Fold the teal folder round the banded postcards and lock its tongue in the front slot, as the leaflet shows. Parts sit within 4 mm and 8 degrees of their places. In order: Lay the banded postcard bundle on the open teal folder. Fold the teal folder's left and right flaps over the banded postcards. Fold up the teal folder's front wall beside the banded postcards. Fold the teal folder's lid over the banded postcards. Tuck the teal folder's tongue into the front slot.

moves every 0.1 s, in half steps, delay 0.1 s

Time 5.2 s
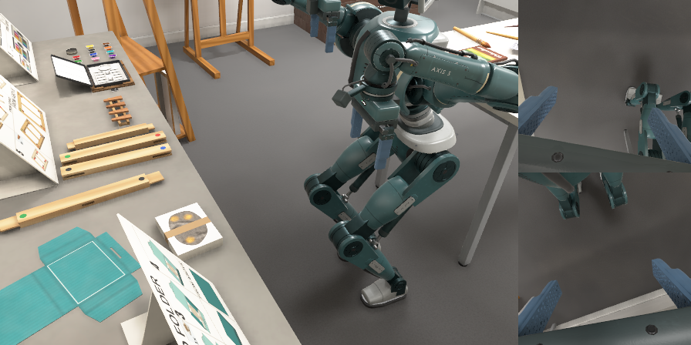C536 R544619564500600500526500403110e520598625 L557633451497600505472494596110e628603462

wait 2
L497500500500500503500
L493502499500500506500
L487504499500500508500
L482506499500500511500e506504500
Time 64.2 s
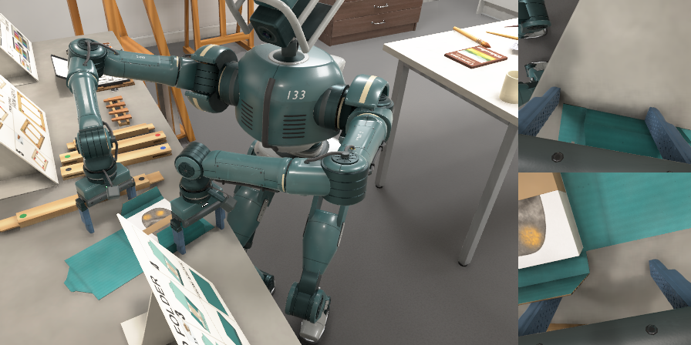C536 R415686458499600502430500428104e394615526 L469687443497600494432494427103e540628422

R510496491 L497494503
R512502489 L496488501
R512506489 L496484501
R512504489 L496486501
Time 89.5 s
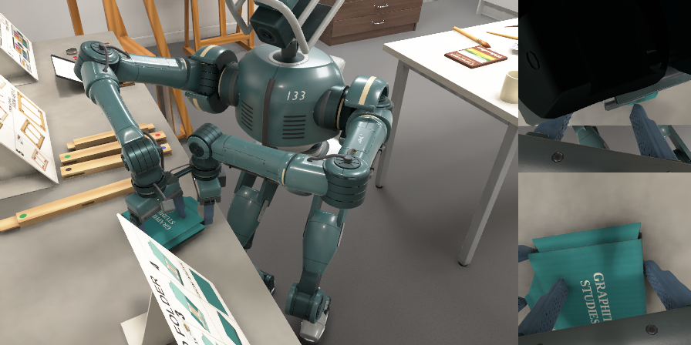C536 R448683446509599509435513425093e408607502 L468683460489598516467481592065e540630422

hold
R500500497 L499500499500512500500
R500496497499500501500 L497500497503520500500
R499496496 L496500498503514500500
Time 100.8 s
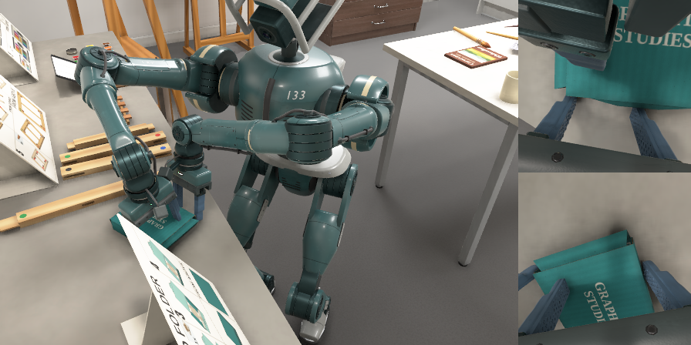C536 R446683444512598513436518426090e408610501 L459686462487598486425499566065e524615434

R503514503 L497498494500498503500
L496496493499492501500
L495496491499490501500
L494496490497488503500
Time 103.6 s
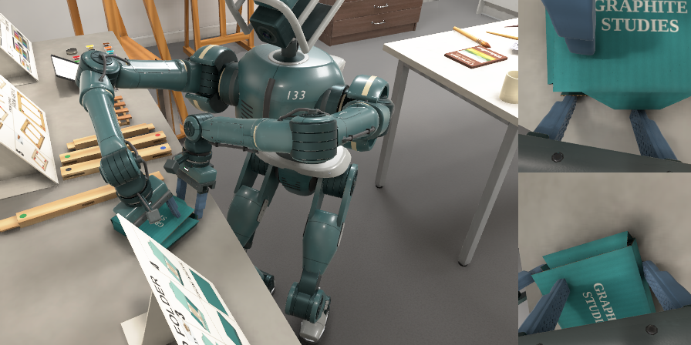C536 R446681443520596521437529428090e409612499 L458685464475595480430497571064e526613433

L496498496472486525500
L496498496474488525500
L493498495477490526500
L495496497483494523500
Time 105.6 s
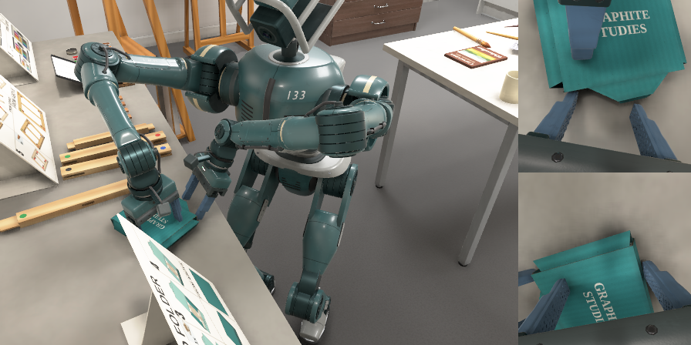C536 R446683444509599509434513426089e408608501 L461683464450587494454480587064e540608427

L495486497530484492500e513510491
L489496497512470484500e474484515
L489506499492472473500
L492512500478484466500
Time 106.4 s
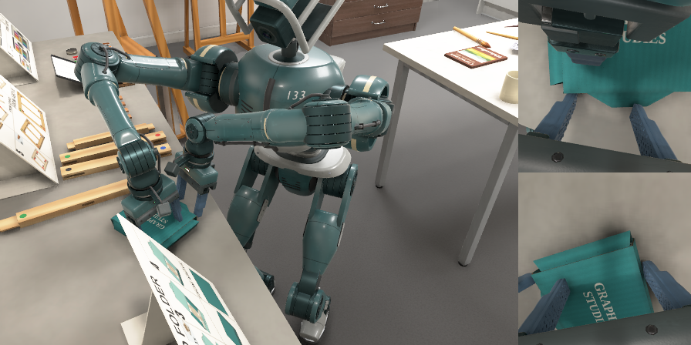C536 R446683444509599509434513426089e408608501 L459682463475597493432487572064e530605434

L497508497492492488500
L497508497495494488500
L497508497498494489500
L497506497500492492500
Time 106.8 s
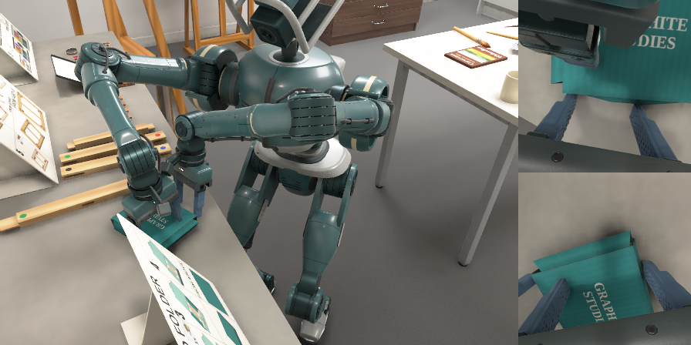C536 R446683444509599509434513426089e408608501 L458684463485598487427498568064e524605438

L499504499500494494500
hold
hold
hold
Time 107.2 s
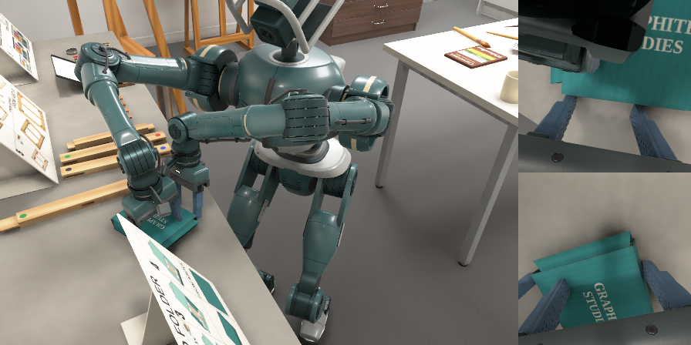C536 R446683444509599509434513426089e408608501 L458685463490599486424502565064e522606439

R500504500504500496500 L500496500499500496500
R499502499510500491500 L501492499498498491500
R499502499515500487500 L500492497499500490500
R499504499516500485500 L497494497502502490500
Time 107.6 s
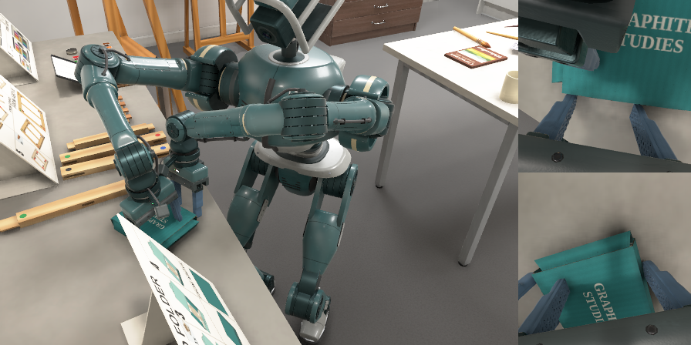C536 R446683444512598513435518426090e408609501 L458684463494599486424504565064e521606440

R500506500515500487500 L496496496502502493500
R501506501511500488500 L495498494502502496500
hold
hold
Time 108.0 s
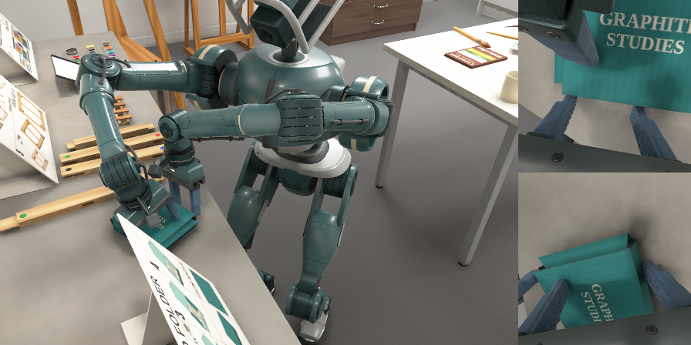C536 R446683443521595522437531429090e409613498 L458683462499599487425508566064e520607441

hold
L497502497500498500500
L496502498501494501500
L495502497501494501500
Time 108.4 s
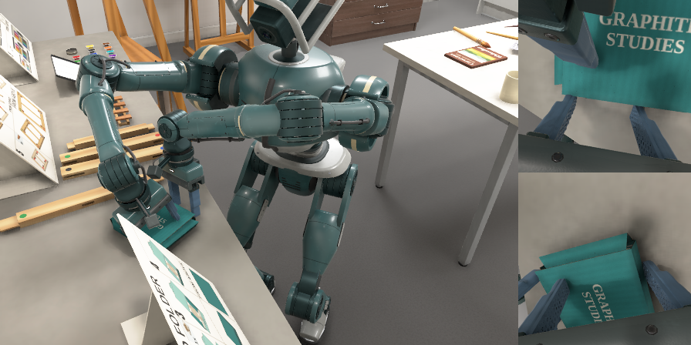C536 R446683443522595523437531429090e409614498 L457683462499599488425508566064e520608441

L496502496500494503500
hold
R503504503
hold
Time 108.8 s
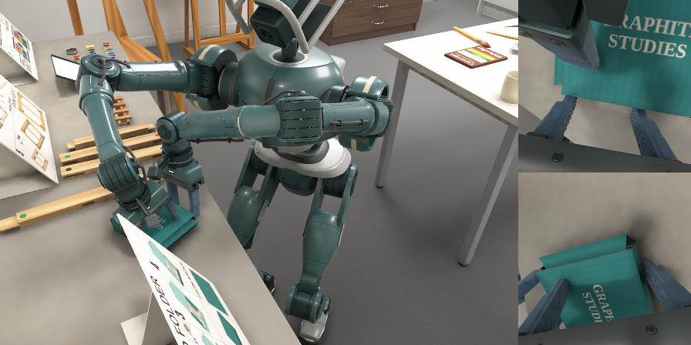C536 R446683443522595523437531429090e409614498 L457683462499599488422507563064e519608441

hold
R503506503501500501500 L499504499501500501500
R503506503498500504500 L499506499503498503500
R503506503496500504500 L499508499505498506500
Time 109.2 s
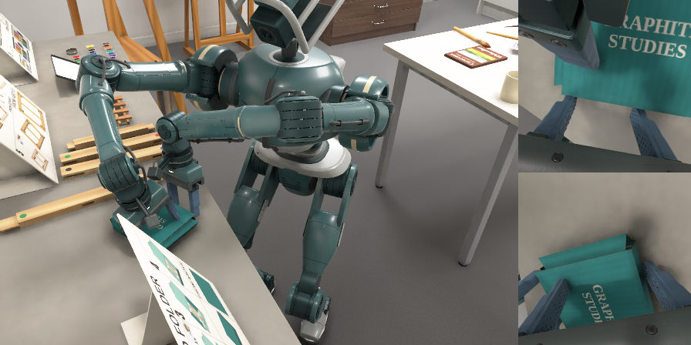C536 R446684443521595522437531429090e409614498 L457683462499599489422506563064e520608440

R500506503496500504500 L500508497504500507500
R500506503496500504500 L500508497504500507500
R500506503494500505500 L497508497503500506500
R500508503496500504500 L497506497500500506500
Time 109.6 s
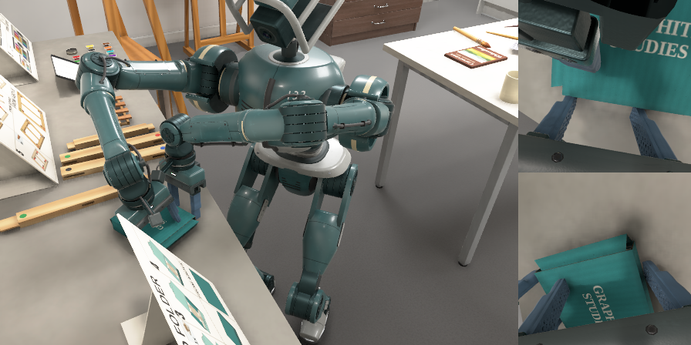C536 R446684443518597519436526427090e408613499 L457685462495600492422501562064e521609438

R500508503498500504500 L497506497498498507500
R500510503498500504500 L496504496
L497502497
hold
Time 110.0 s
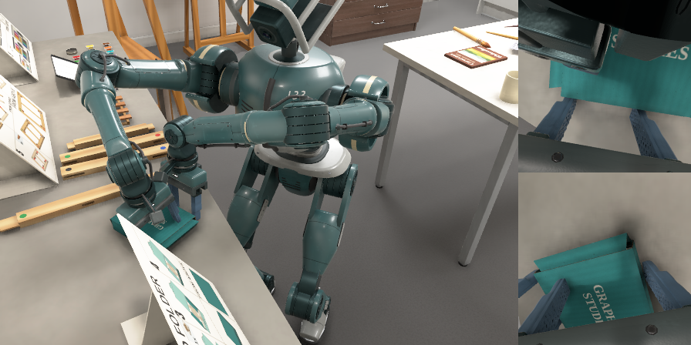C536 R446684443516597517435523427089e408612499 L457685462491599492421498562064e522609438

hold
L497500497497498503500
L496500496496494504500
L496500496496492504500
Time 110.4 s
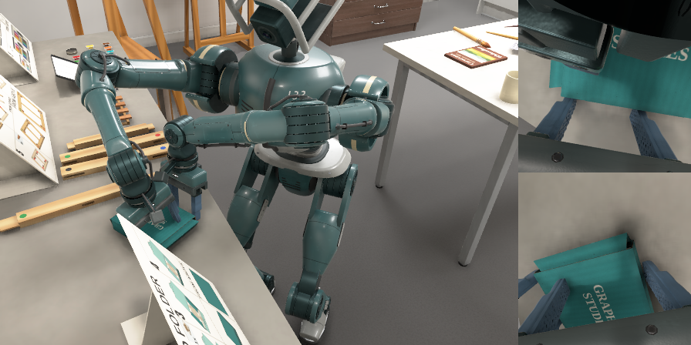C536 R446684443516597516435523427089e408612499 L457685462491599491420498560064e522609438

L497500494496492504500
L496500493497492503500
L496500493497492503500
hold
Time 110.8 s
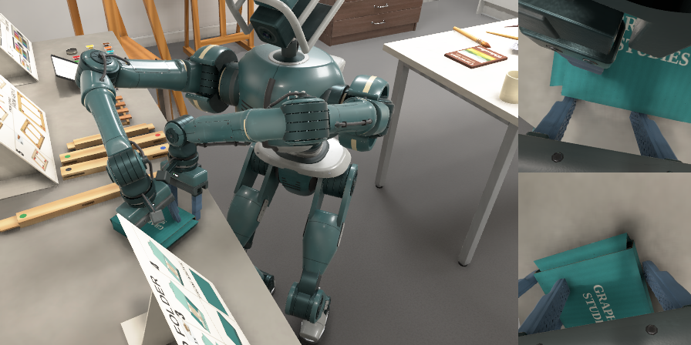C536 R446684443516597516435523427089e408612499 L457685462490599488417498556065e522608438

hold
R499506501499500501507 L501498501501500501500
R499500501499500501511 L506496510504502502500
R497496500 L510494518509502498500
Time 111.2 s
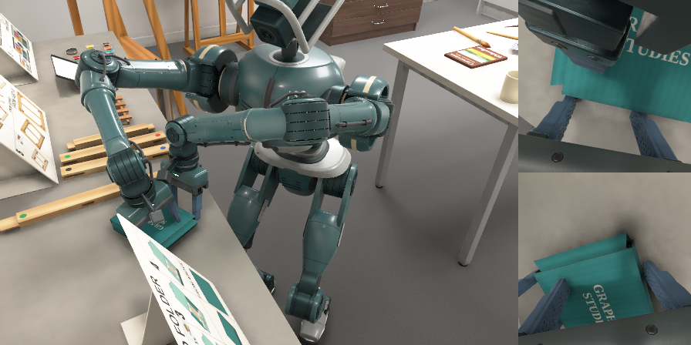C536 R446684443516597516435523427094e408612500 L457685462489599489417497556064e522608438

R493486498 L516488515510500494460
R472460514497498503500e491474526 L535476488509500495460e532486482
R450440537496496504470 L553466458507500496460e561478467
R430456563490492509500 L555466432507498496460
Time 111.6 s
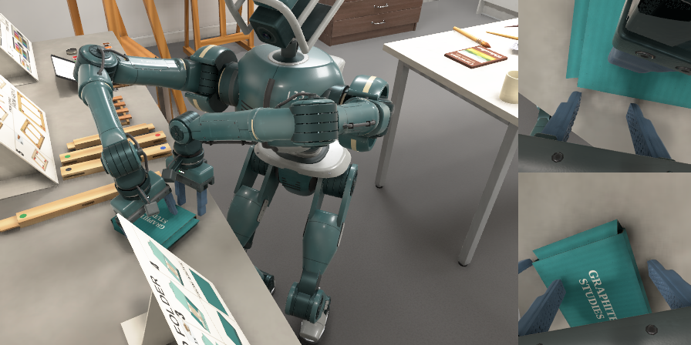C536 R442678445514598515436521426100e407609502 L462681461492600495418496557051e526607436

R418488579485488513500 L543476416507498496460
R413504586484488515500 L515490409507498496462
R420512582484488515500 L488506411506498498500
R444550561488490511500 L467536433504500499500
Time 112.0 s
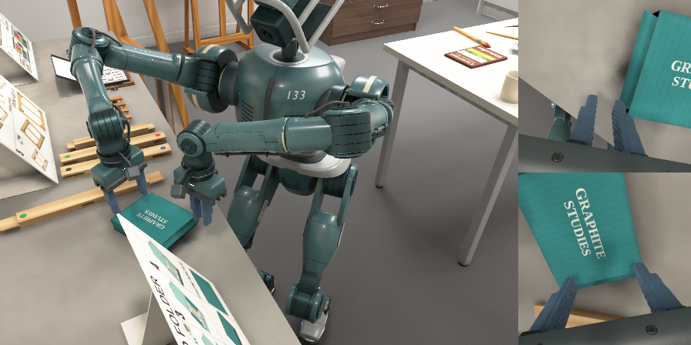C536 R424675462504600504441506420070e397607524 L469677444494600501417495555015e540607428

R470582535494494505500 L457556458501500499500
R492562512500498503500e490534506 L464538481
R507516499e496512493 L475506499500500500500e477502510
R515492492 L483488508
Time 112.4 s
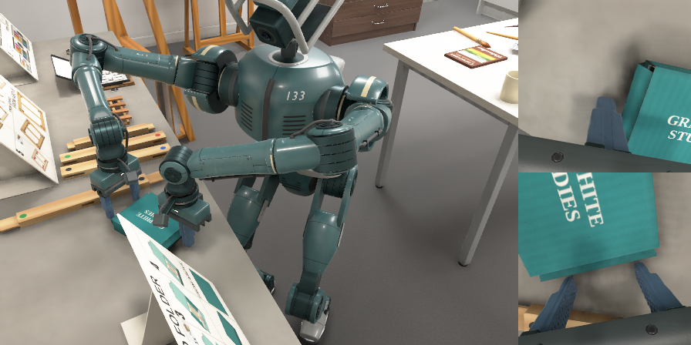C536 R419688468501600500444500417070e392615535 L462685436495600503417495555000e534615427

R515490490 L485488510
R515494490 L487494512
R515494490 L487496512
R513496491 L487498512
